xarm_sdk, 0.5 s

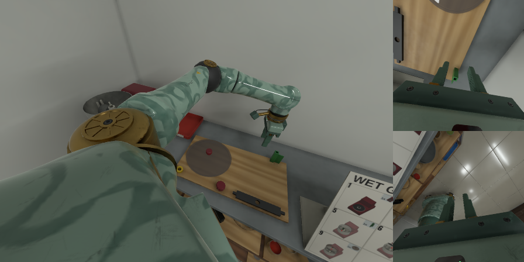R 498 -361 145, 0 0 -100, 10 -100 0, 22. L 568 320 151, -1 0 -100, 67 74 0, 45. Base. Head 64 43. Camera 110 75 599, 32 66 -68, 90 -44 0
right.set_servo_cartesian([497.9, -361.2, 145.3, 179.8, 0.1, 5.5])
right.set_gripper_position(169)
left.set_servo_cartesian([568.0, 320.4, 151.3, -179.8, -0.5, 138.0])
left.set_gripper_position(348)
base.move(0.0, 0.0, 0.0)
head.move(64.1, 43.1)

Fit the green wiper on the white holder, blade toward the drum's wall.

right.set_servo_cartesian([497.9, -361.3, 145.1, 179.9, 0.2, 5.5])
left.set_servo_cartesian([626.9, 272.9, 111.8, -180.2, 0.0, 121.3])
